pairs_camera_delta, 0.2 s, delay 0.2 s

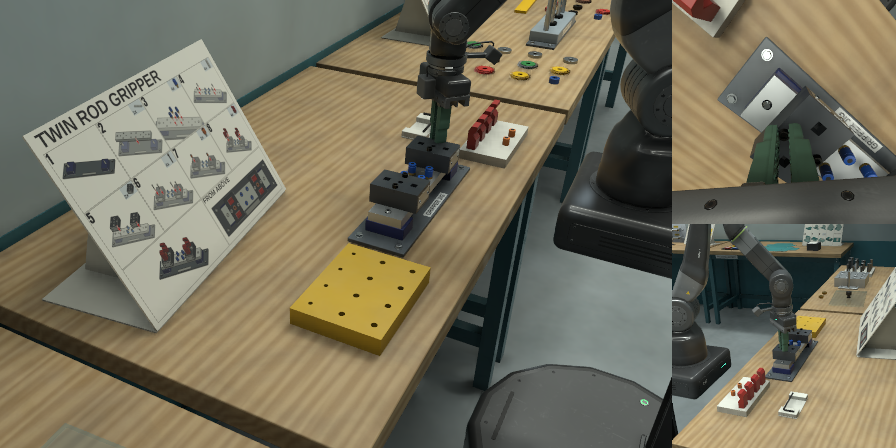R 188 -165 1243, -2 85 53, 33 51 -80, 9. Base. Camera 616, 1 -85 -53

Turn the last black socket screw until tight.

position x=-1 y=+0 z=+0 rotation rx=-0.1 ry=+9.4 rz=+5.8 grip=-8 | base forward=+0 left=+0 turn_left=+0.0
